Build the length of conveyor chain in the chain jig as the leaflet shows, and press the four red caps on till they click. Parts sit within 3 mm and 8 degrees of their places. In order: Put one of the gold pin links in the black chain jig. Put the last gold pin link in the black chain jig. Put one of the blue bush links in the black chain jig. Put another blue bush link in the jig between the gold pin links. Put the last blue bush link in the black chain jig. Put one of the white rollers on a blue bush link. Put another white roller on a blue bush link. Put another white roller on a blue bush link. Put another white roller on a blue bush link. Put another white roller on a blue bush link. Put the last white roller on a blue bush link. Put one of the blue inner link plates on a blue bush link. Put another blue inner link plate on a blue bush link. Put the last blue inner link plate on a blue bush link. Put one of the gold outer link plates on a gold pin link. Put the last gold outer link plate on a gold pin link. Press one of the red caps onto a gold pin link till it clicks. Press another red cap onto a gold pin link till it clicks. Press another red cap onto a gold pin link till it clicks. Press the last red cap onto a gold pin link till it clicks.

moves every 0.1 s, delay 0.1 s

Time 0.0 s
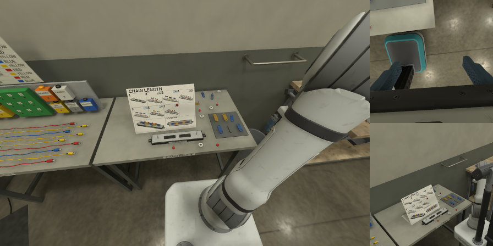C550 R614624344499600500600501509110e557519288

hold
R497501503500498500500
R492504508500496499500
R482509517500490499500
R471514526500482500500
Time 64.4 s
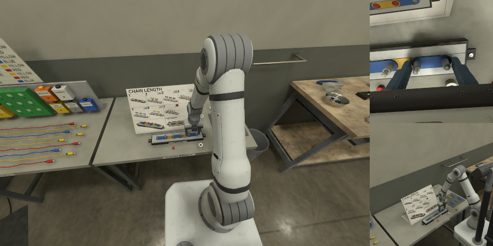C550 R514671369500600500599500512071e524532322

R501476499499500500475
R504481495
R507488490500500500500
R512496483
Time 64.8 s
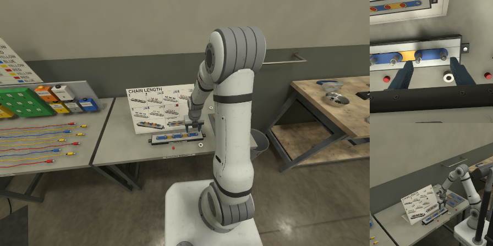C550 R515663367499600500599501512052e526528315

R516502477
R519508473
R519511473
R517512476
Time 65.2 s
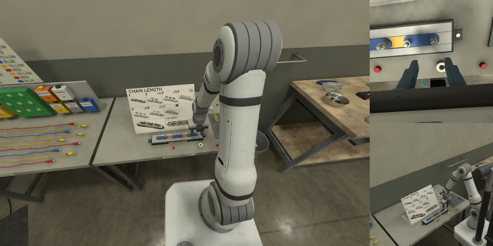C550 R521665359499600500599501512046e529526312

R513512482
R508512489
R504511494
hold
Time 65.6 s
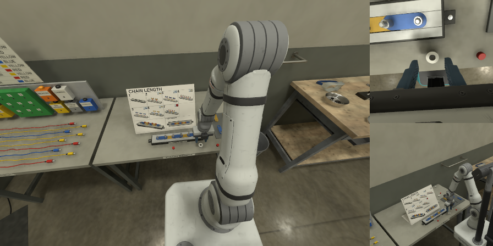C550 R526670352499600500599501512046e531527314

R500502499
hold
hold
hold
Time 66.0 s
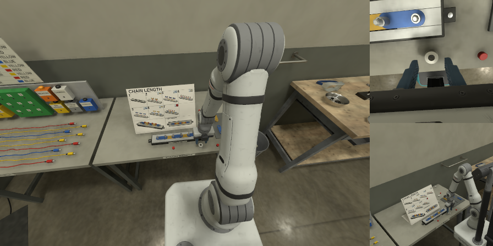C550 R526671352499600500599501512046e531527315

R500505499
R500511499500499500490
R500518499
R500521500500500500500
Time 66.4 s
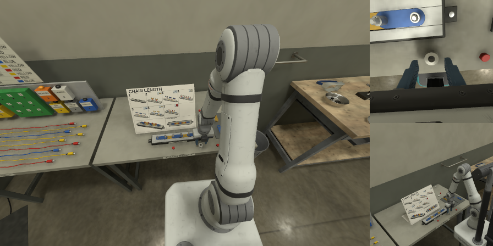C550 R526676351499600500599501512036e530529319

R500518500
R500512500
hold
hold
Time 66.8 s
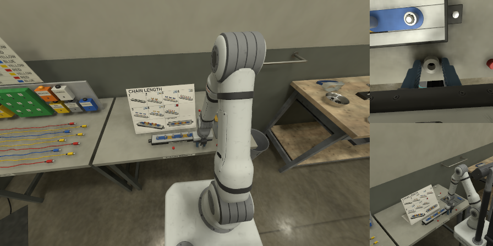C550 R526680351499600500599501512036e530533324

hold
R500500500500500500483
hold
hold
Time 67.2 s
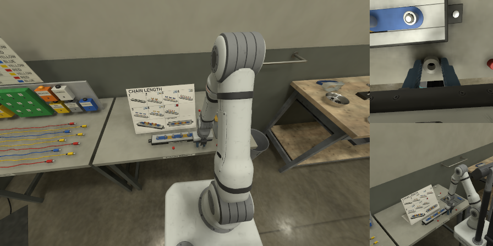C550 R526680351499600500599501512028e530533324

hold
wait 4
R500493500
R500485500
R500479500
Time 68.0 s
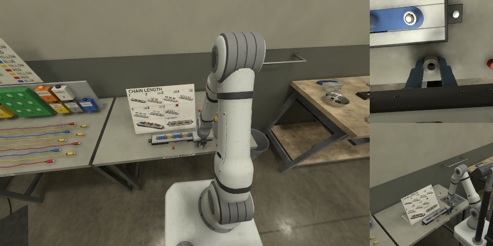C550 R526678351499600500599501512027e530531321

R499477501
R494478506
R488480511
R481483517
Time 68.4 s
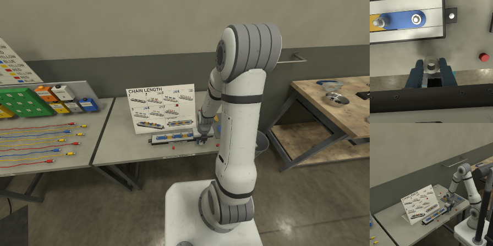C550 R524669354499600500599501512027e530527314

R477484521
R473485524
R473488525
R476493522
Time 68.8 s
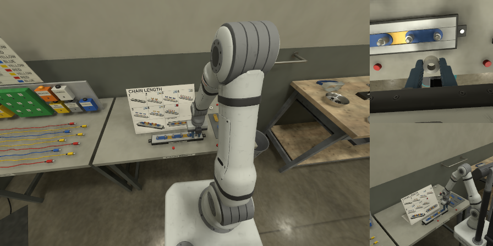C550 R514663363500600500599500512027e525527313

R481499518500500500500
R487504511
R493506506
R498505502
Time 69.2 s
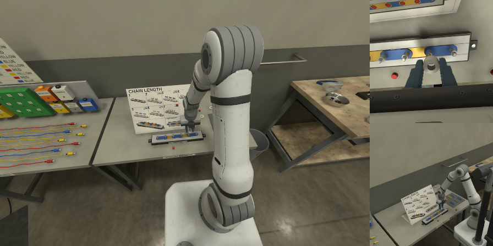C550 R508663368500600499599500512027e522529317

hold
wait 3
R500500500
R500501500
R500503500
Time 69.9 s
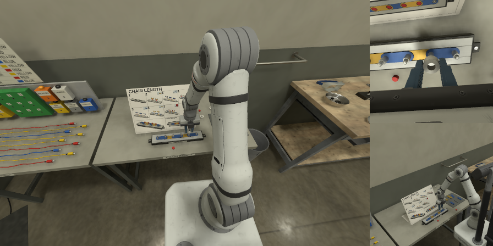C550 R508664368500600500599500512027e522530317

R500505500
R500506500
R500506500
R500505500
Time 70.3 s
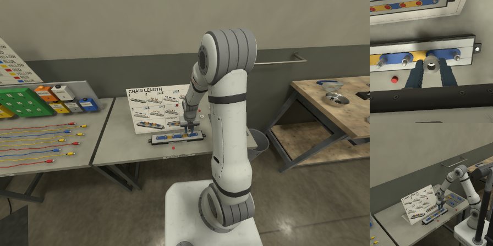C550 R508666368500600499599500512027e522531319

R500505500
R500506500
R500506500
R500506500
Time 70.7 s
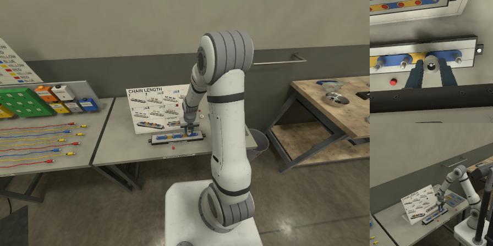C550 R508669368500600500599500512027e521532321

R500506499
R500506500
R500506500
R500505500
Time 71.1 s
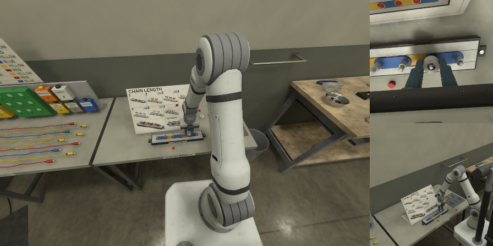C550 R508671368500600500599500512027e521533323

R500505500
R500504500
hold
hold
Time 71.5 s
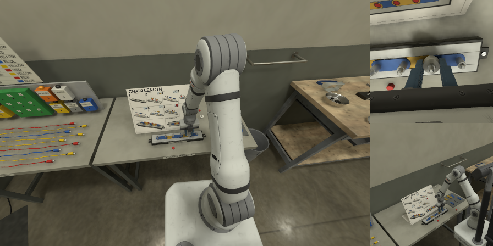C550 R508673368500600499599500512027e520534324

hold
R500500500501500500510
R500500500500500500509
R500499500500500500500
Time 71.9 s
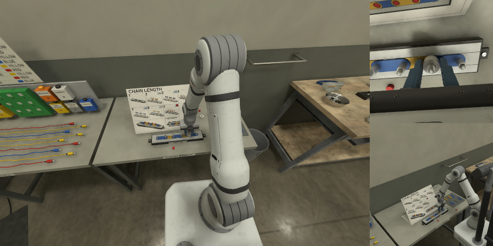C550 R508673368500600500599500512038e520534324

hold
hold
R500500499
hold
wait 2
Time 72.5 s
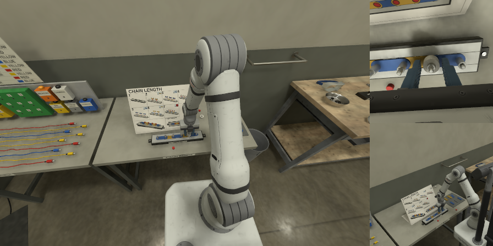C550 R508673368500600500599500512036e520534324

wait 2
R500492500
R500483501
R501475501500499500500
R502473503500497500509
R508478511500493500500
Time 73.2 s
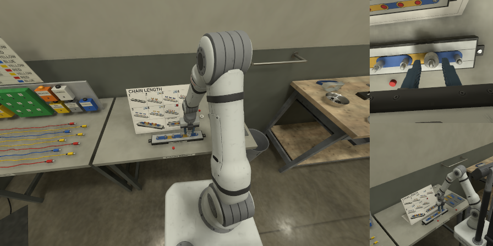C550 R508664369500600500599500514036e522530318

R515486521500488500500
R524496534500478500500
R530503544500469500500
R535509550500463499500
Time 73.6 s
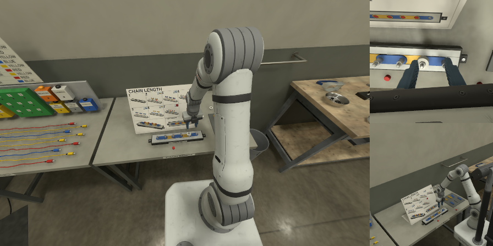C550 R516661382499600500591501542045e527532323

R537511550500461499500
R536510546500463500500
R533508541501468500500
R523504537501475499500
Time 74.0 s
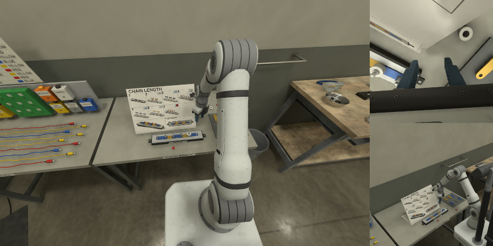C550 R531665401499600499559501581045e534541335

R512501534501481499500
R503503529501487500500
R499509522501491500500
R498513512500495500500
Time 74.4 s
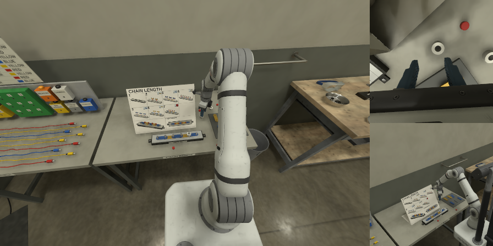C550 R534667413499600500541501591045e535549342

R498512505
R499507501
hold
R500500500
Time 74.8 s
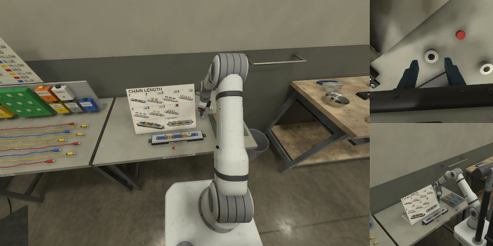C550 R533671414499600500539501592045e535551344

hold
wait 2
R500505500
R500511500500500499491
R500518500
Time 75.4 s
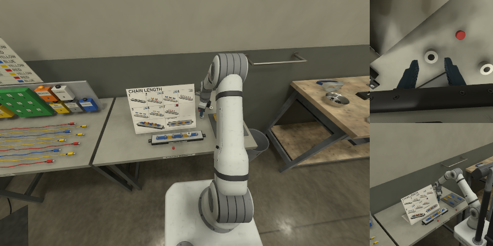C550 R533673414500600500539500592045e535552345

R500520500
R500517500
R500511500
R500505500
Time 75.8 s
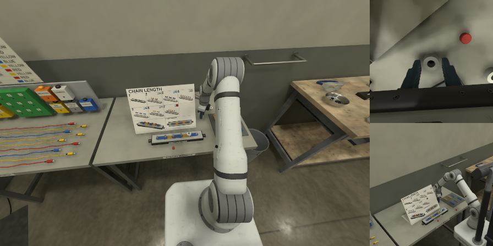C550 R533679414500600500539500592036e534556348

hold
hold
R500500500500500500483
hold
hold
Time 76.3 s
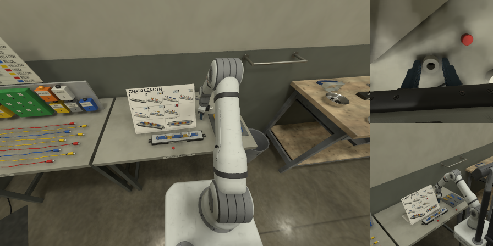C550 R533680414500600500539500592031e534556349

hold
hold
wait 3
R500492500
R500485499
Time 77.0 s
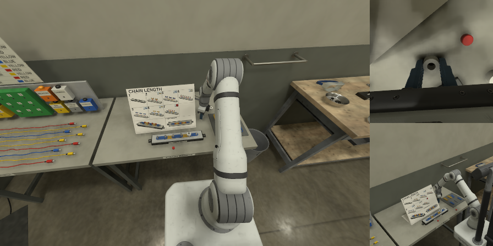C550 R533680414500600500539500592027e534556348

R500476498501502501500
R501472495500505501500
R502473487500509500500
R503479478500513500500
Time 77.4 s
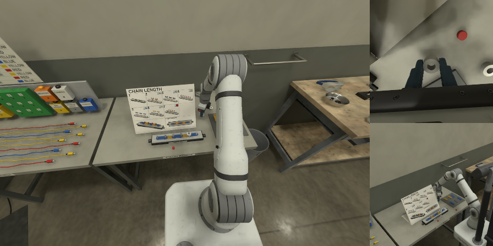C550 R533670413499600500544500590027e535549342

R502486469500518500500
R500489464499522500500
R494491460499527500500
R486489458499530500500
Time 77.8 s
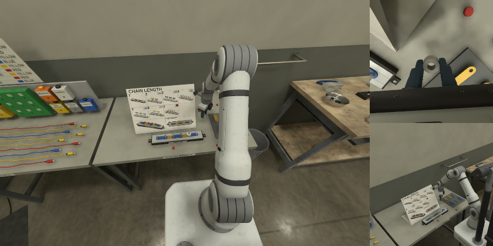C550 R533664398500600500570500571027e535539333

R478488455500533500500
R474488454500535500500
R477491456500531501500
R482494461499525501500
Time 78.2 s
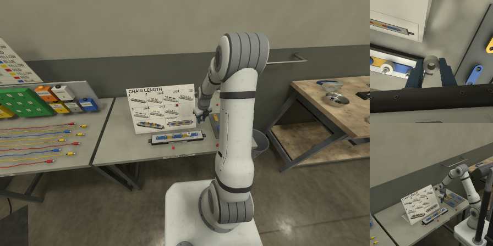C550 R524660380500600501595500533027e531530320

R488502470499518501500
R491510479499513500500
R495513488499507500500
R498511495500503500500
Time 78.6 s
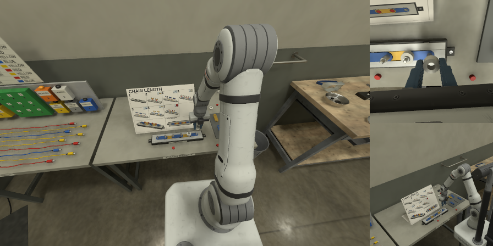C550 R520662370500600500599500513027e529528317

R500506498
hold
R500500500
hold
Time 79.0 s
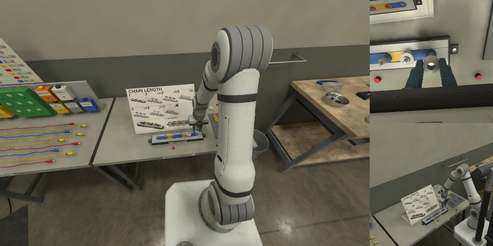C550 R520664370500600500599500512027e528529318

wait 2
R500500500
R500501500
R500503500
R500505500
R500506500
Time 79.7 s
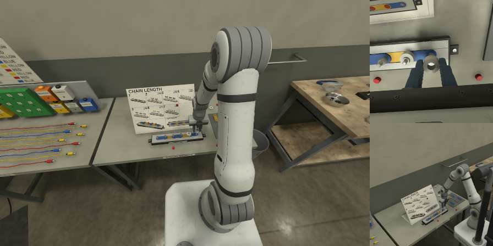C550 R520665370500600500599500512027e528530319

R500506500
R500506500
R500506499
R500506499
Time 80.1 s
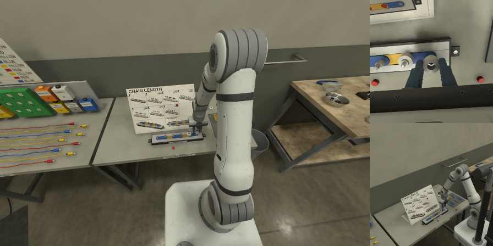C550 R520668370500600500599500512027e528531321

R500505500
R500505500
R500506500
R500506500
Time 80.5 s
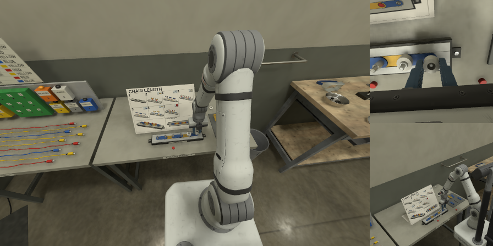C550 R520671370500600500599500512027e528532323

R500506500
R500506500
R500506500
R500504500
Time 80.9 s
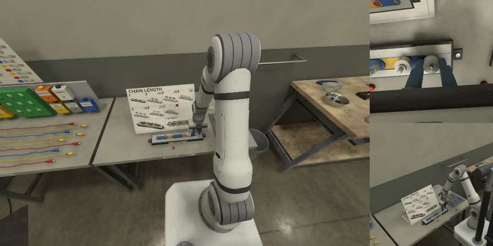C550 R520673370500600500599500512027e527533325

R500502500
hold
hold
R500500499500500500510
hold
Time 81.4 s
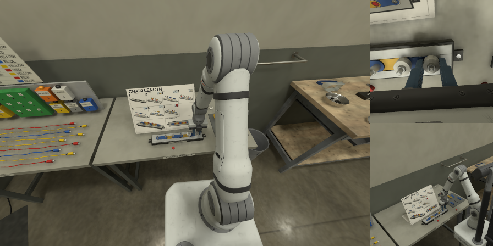C550 R520673370500600500599500512027e527534325

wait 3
R500500500
hold
hold
R500493500
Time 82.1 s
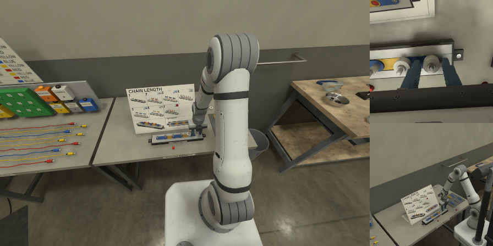C550 R520673370500600500599500512037e527534325

R500485500
R500476501
R501471502499500500509
R504473507
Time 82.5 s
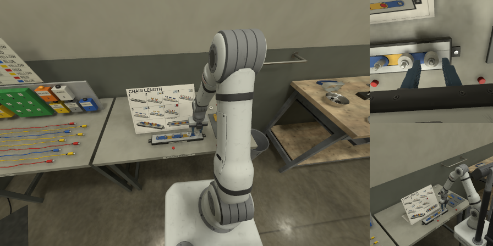C550 R520663370500600500599500512037e528530319

R507478514
R512484525
R517488534
R523493543
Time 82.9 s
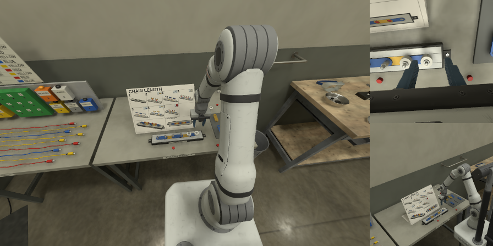C550 R526657381500600499599500513046e531529319

R526496550
R528500555
R528503556
R529505556
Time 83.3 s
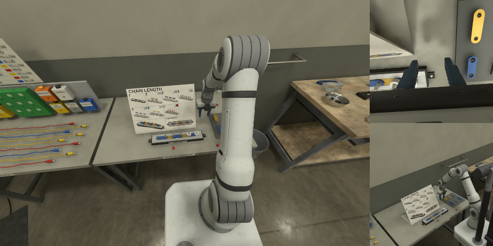C550 R537657404499600499599501513046e536538331

R528507556501500500500
R527509554
R526511551
R523513546
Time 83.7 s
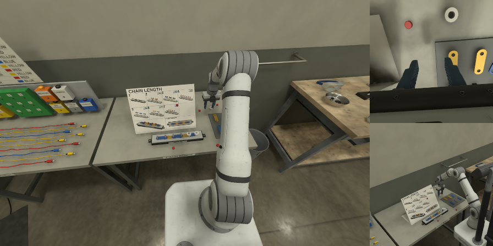C550 R547660423499600499599501513046e542552345

R520516540
R515519531
R511519522
R506516512
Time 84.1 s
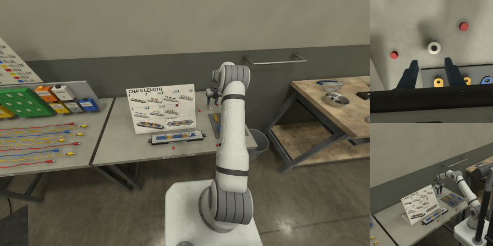C550 R554668437499600499599501513046e545567355

R503512505
R501507502
hold
hold
